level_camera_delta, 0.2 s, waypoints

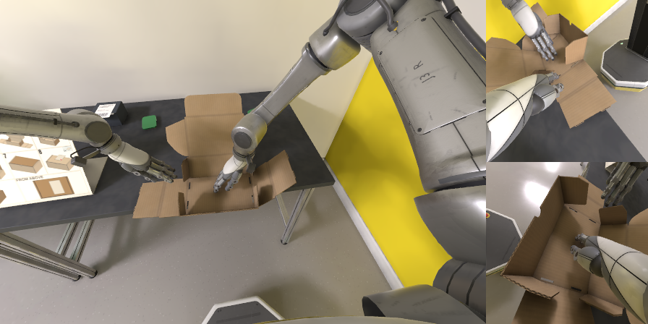R 7 557 381, 44 90 -4, -89 44 11, 40, tips 30 104 101, 29 155 104, 5 166 110, -19 157 105. L -355 529 388, -28 96 -3, -95 -28 -13, 39, tips 30 -105 101, 29 -155 105, 5 -166 110, -20 -157 105. Base. Camera 1450, 0 75 67, 100 0 0

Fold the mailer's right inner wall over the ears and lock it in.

R502506499498500493498t500500500m500496505r500500499 L484485479502488492501t500500500m499500500r499500500 B500500500
